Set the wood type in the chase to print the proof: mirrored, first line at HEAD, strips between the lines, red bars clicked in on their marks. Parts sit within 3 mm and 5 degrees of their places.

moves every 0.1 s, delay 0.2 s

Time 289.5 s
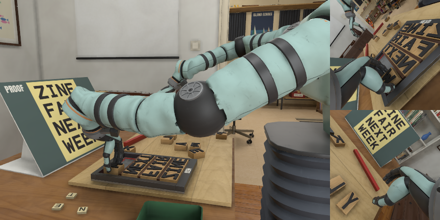C510 R502549515499600500401499516050t513508604i517571605m503571605e592480537 L470568413500600500470500405031t513483604i518439605m503438605e520518352

L502499499
hold
hold
L501498499
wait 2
L501499498500499500500
L502499498
L502499497500499500500
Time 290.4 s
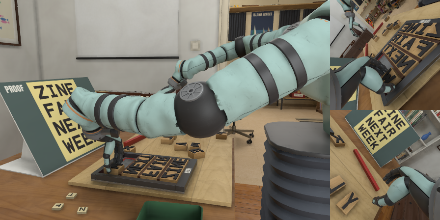C510 R502549515499600500401499516050t513508604i517571605m503571605e592480537 L470568413499600500470500405031t513483604i518439605m503438605e520518351

L502499497500499500500
L502499498500499500500
hold
hold
hold
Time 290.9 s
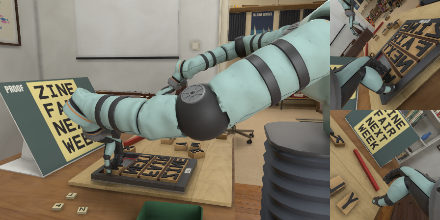C510 R502549515499600500401499516050t513508604i517571605m503571605e592480537 L471569412499600500472500404031t513483604i518439605m503438605e521519350

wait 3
Lt500493499i499505499m500503499
Lt499500500i500501500m500501500
Lt500501500i500499500m500499500
Lt500501500i500498500m500498500
Lt500501500i500497500m500497500
Lt500502500i500497500m500497500
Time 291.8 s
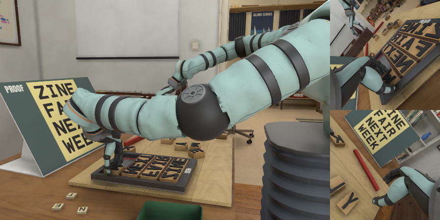C510 R502549515499600500401499516050t513508604i517571605m503571605e592480537 L471569412500600500472500404034t512485604i518438605m503438605e521519350

Lt500504500i500496500m500496500
hold
hold
hold
hold
hold
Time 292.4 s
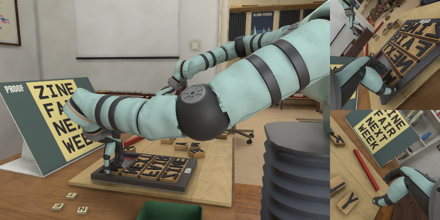C510 R502549515499600500401499516050t513508604i517571605m503571605e592480537 L471569412500600500472500404043t512489604i518433605m503433605e521519350

L501489499t500505500i500495500m500495500
L503480500t500506500i500493500m500494500
L511479505500505500500
L520481511500510500500
L529487517500512500500
L536494522500514500500
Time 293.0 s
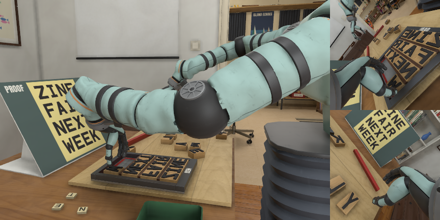C510 R502549515499600500401499516050t513508604i517571605m503571605e592480537 L474562414499600500467500406054t512494604i518427605m503427605e520518348

L540498525501515499500
L540498526501514499500
L540498526500514499500
L540499526500515499500
L539500525500515500500
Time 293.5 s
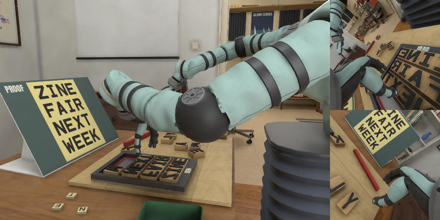C510 R502549515499600500401499516050t513508604i517571605m503571605e592480537 L494560427499600500444500417055t512494604i518426605m503427605e522520351

L538500524500514500500
L538500524500514499500
L538499523500514499500
L535498521501513500500
L532498520501512500500
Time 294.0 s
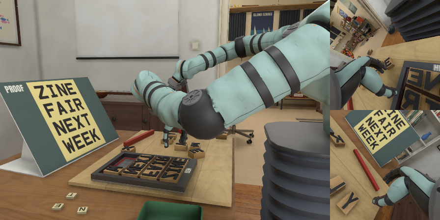C510 R502549515499600500401499516050t513508604i517571605m503571605e592480537 L515560442500600500423500437055t512494604i518426605m503427605e524522362

L528500517500510500500
L523502513500508500500
L516507508500505499500
L510512504500502499500
L505510501501501500500
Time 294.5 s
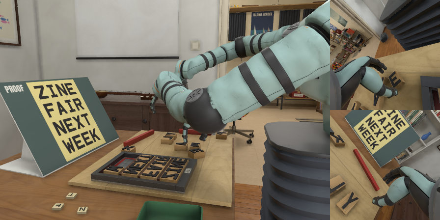C510 R502549515499600500401499516050t513508604i517571605m503571605e592480537 L530561452499600500412500453055t512494604i518426605m503427605e527523374

L501507499
hold
hold
hold
hold
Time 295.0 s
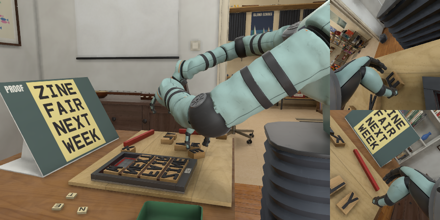C510 R502549515499600500401499516050t513508604i517571605m503571605e592480537 L532566453500600501411500454055t512494604i518426605m503427605e529525375

hold
L500505499
L499512500
L500511499
L501508499
L501504499
hold
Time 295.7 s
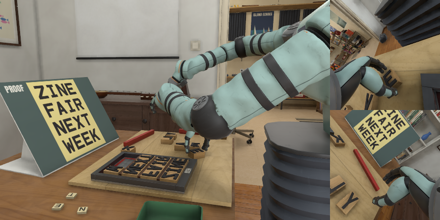C510 R502549515499600500401499516050t513508604i517571605m503571605e592480537 L532570453500600501411500454055t512494604i518426605m503427605e531527376

hold
Lt500496500i500504500m500503500
Lt500494500i500506500m500505500
hold
Lt500495500i500506500m500505500
Lt500496500i500505500m500505500
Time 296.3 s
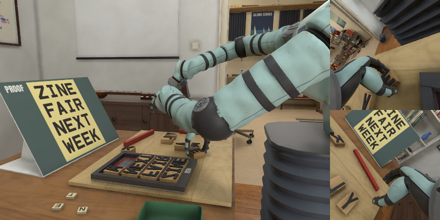C510 R502549515499600500401499516050t513508604i517571605m503571605e592480537 L532572453500600501411500454048t512491604i518430605m503430605e531527376

Lt501500500i500501500m500502500
Lt501496500i500503500
Lt501490499i500505500m500501500
Lt501486498i500508499m500503499
hold
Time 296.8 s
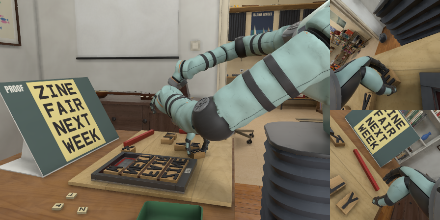C510 R502549515499600500401499516050t513508604i517571605m503571605e592480537 L532572453500600501411500454042t513488605i518434605m503433605e531527376

Lt500486498i499510499m500506499
hold
hold
L500489499
L500480499500499500500
L500478499500492500500
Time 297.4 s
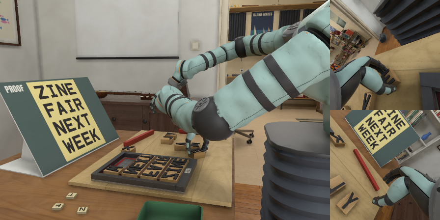C510 R502549515499600500401499516050t513508604i517571605m503571605e592480537 L532571453500600501411500454039t512487604i517435606m503434605e531527376

L500479498500486500500
R501498498 L495483495500483500500
L490487493500482500500
L486492491500482500500
L484496490500482500500
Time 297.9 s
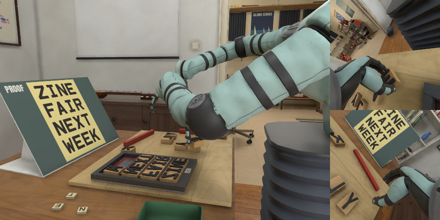C510 R502549515499600500401499516050t513508604i517571605m503571605e592480537 L530561452499600500423500436039t512487604i517435606m503434605e527525371

L483498490500482500500
L483499490501482500500
L483499490501482500500
L484498490500483500500e503505487
L484498489500483500500
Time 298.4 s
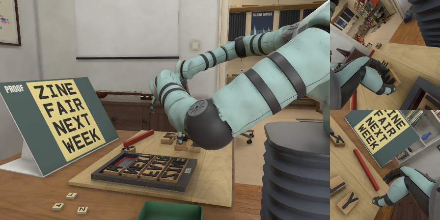C510 R502549515499600500401499516050t513508604i517571605m503571605e592480537 L521560447499600501450500413039t512487604i517435606m503434605e526527361

L483498490500482500500
L483499490500482500500
L484499489500482501500
L484499489500482501500
L484499490500482500500
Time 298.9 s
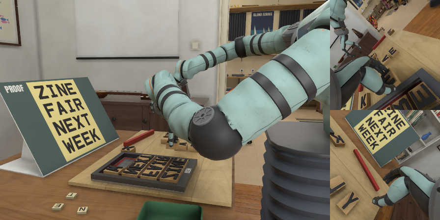C510 R502549515499600500401499516050t513508604i517571605m503571605e592480537 L511560442500600500483500401039t512487604i517435606m503434605e527528353

L484499491500482500500
L484498491500482501500
L484498490500482501500
L484498489500482500500e504504496
L483498489500482500500
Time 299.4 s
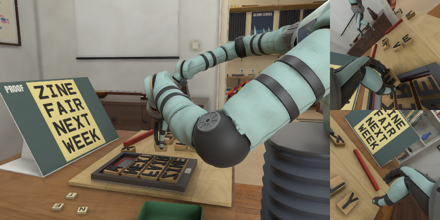C510 R502549515499600500401499516050t513508604i517571605m503571605e592480537 L501560437499600500518500402039t512487604i517435606m503434605e528529347

L483499490500482501500
L484500490500482501500
L484499490500482500500
L484498491500482500500
L484498491500482501500
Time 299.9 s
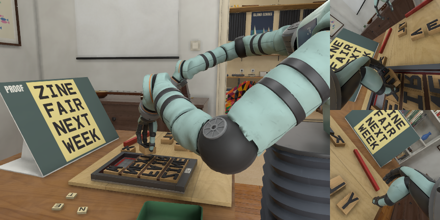C510 R502549515499600500401499516050t513508604i517571605m503571605e592480537 L492560432500600500551500414039t512487604i517435606m503434605e530531345

L483498490500482501500
L483498490500483501500
L484498490500483501500
L485498490500482500500
L485499490500482500500
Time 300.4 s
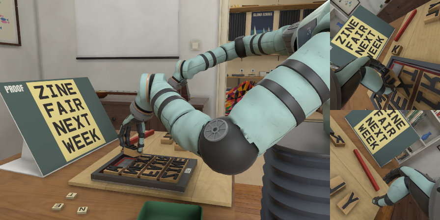C510 R502549515499600500401499516050t513508604i517571605m503571605e592480537 L482560427499600500577500436039t512487604i517435606m503434605e531532346

L485502490500482501500
L489508492500483501500
L494512495499485501500
L498511498499491500500
L501508499500497500500
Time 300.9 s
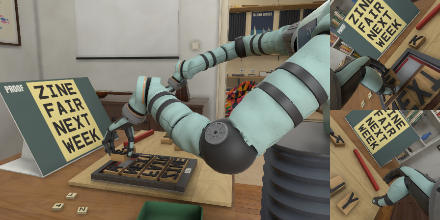C510 R502549515499600500401499516050t513508604i517571605m503571605e592480537 L474563422500600500594500466039t512487604i517435606m503434605e532533350

L502504499
L502501498
hold
L501499499
hold
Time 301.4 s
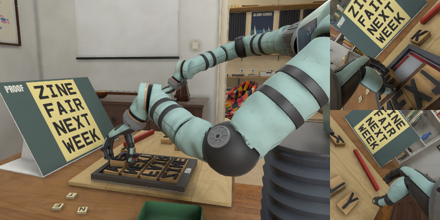C510 R502549515499600500401499516050t513508604i517571605m503571605e592480537 L474566422500600499596500471039t512487604i517435606m503434605e533535351

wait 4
L501499497
L501499496
L501499496
hold
L501499498
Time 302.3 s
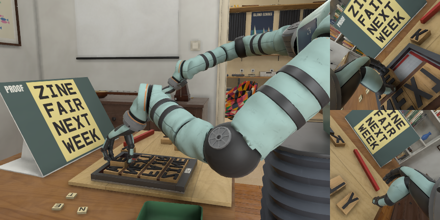C510 R502549515499600500401499516050t513508604i517571605m503571605e592480537 L474567421500600499596500471039t512487604i517435606m503434605e533535351

L500499498
L500499498
hold
hold
hold
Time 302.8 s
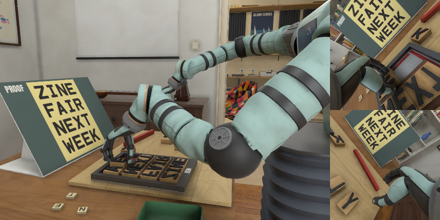C510 R502549515499600500401499516050t513508604i517571605m503571605e592480537 L474567421500600499596500471039t512487604i517435606m503434605e534535350

hold
Lt500493499i500505499m500502500
Lt499500500i500501500m500501500
Lt500501500i500499500m500499500
Lt500501500i500498500m500498500
Lt500502500i500497500m500497500
Lt500503500i500497500m500497500
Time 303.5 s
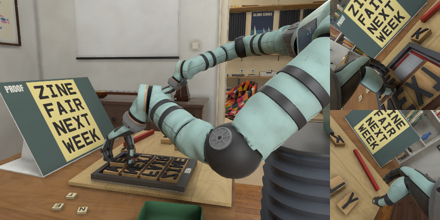C510 R502549515499600500401499516050t513508604i517571605m503571605e592480537 L474567421500600499596500471042t512489605i517434606m503434605e534535350

Lt500504500i500497500m500497500
Lt500503500
Lt500503500m500499500
Lt500503500
Lt500504500
hold
Lt500505500
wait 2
L499491500t501506500
L499483501500501500500
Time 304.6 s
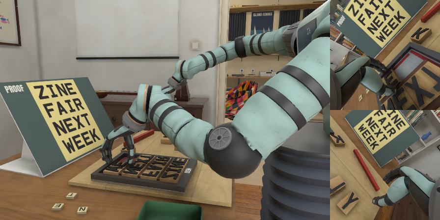C510 R502549515499600500401499516050t513508604i517571605m503571605e592480537 L474567421500600499596500471048t512490605i518430606m503430605e533535350

L506481506500506500500t500501500
L516484512500512500500t500497500
L522490516500516500500
L524496518500517500500
L525499519500518500500
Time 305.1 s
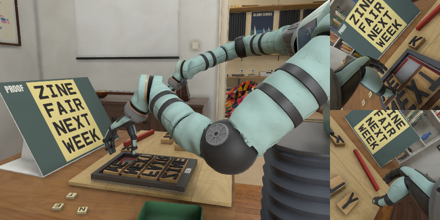C510 R502549515499600500401499516050t513508604i517571605m503571605e592480537 L476560424500600499593500462052t513494605i518430606m503430605e532534351

L526500519501518500500
L526499519501518500500
L526499520500518499500
L526499520500518499500
L525499520500518500500
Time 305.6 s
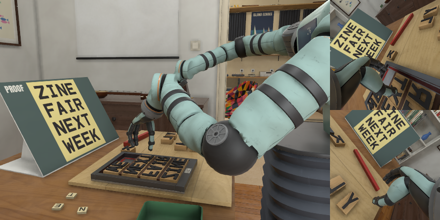C510 R502549515499600500401499516050t513508604i517571605m503571605e592480537 L490560435499600499574501433050t513492605i518430606m503430605e533534352

L525498520501518500500
L525497518501518499500
L525497518500518499500
L525498518500518500500
L526498518500518500500
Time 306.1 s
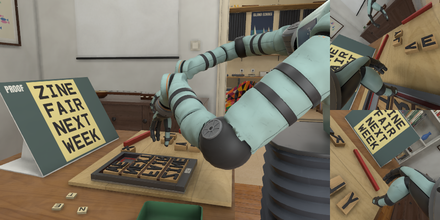C510 R502549515499600500401499516050t513508604i517571605m503571605e592480537 L504560446499600500547500411050t513492605i518430606m503430605e532533356

L527498519500518499500
L526498519501517499500
L525498519501517500500
L524498519500518500500
L525498519500518499500e496489520
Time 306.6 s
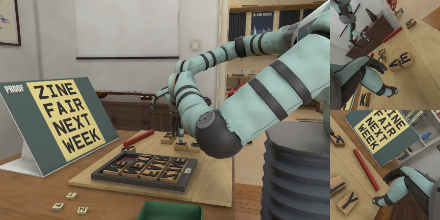C510 R502549515499600500401499516050t513508604i517571605m503571605e592480537 L519560458499600500514500401050t513492605i518430606m503430605e531532364

L524499517501517499500e494486517
L520502514501514500500
L513507510500509500500
L508511505
L504510501
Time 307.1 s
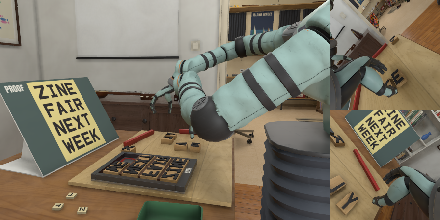C510 R502549515499600500401499516050t513508604i517571605m503571605e592480537 L531561468499600500481500402050t513492605i518430606m503430605e530527374

L501507499
L500503499
hold
hold
hold
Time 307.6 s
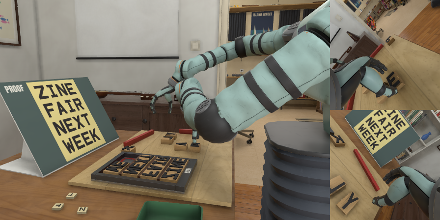C510 R502549515499600500401499516050t513508604i517571605m503571605e592480537 L533566470500600500478500402050t513492605i518430606m503430605e532528376

hold
L500502499t500502500i500497500m500497500
L500506499
L501507499
L501507499
L501507499t500501500
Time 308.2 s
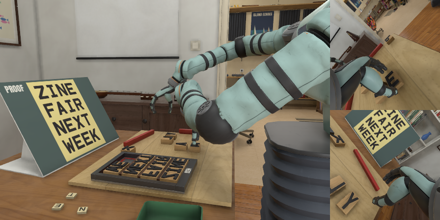C510 R502549515499600500401499516050t513508604i517571605m503571605e592480537 L533568470500600500478500402053t513493605i518427606m503427605e533529376

L501507499
hold
hold
hold
Lt500495500i500504500m501505500
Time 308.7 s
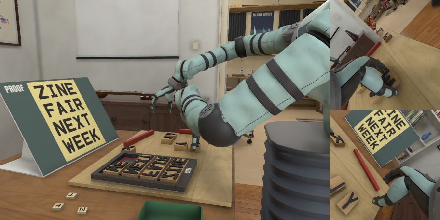C510 R502549515499600500401499516050t513508604i517571605m503571605e592480537 L533572470500600500478500402055t513494605i518427606m503427605e534530376

Lt500491500i500509500
Lt500496500m500505500
Lt500496500i500504500m500505500
Lt500501500m500502500
Lt500495499i500503499
Lt501490499i500507499m500502499
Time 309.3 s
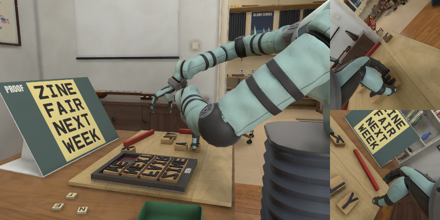C510 R502549515499600500401499516050t513508604i517571605m503571605e592480537 L533572470499600500478500402043t513489605i518434606m503433605e534530376

Lt501486498i500509499m500503499
hold
Lt501486498i500510499m500505500
Li500511498m500505499
hold
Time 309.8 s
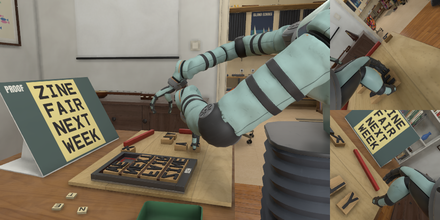C510 R502549515499600500401499516050t513508604i517571605m503571605e592480537 L533572470499600500478500402040t513487604i518435606m504434605e534530376

Lt501486498
L501494499
L501486499
L499478498500497500500
L498474497500490500500
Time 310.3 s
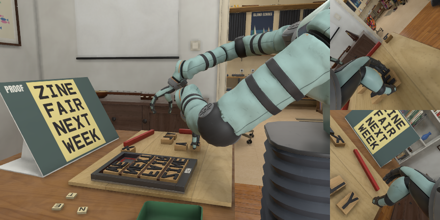C510 R502549515499600500401499516050t513508604i517571605m503571605e592480537 L533570470499600500478500402039t513487605i518436605m504435605e534530376

L492477493500485500500
L482486487500483500500
L477493483500483500500
L477497482500483500500
L477498481500483500500
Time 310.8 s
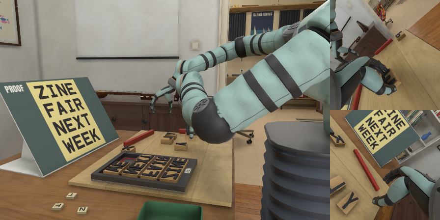C510 R502549515499600500401499516050t513508604i517571605m503571605e592480537 L527560466499600500502500400039t513487605i518436605m504435605e530528372

L477498481500483501500
L478498482500483501500
L477499482500483500500
L476499481500483500500
L476499481500483501500
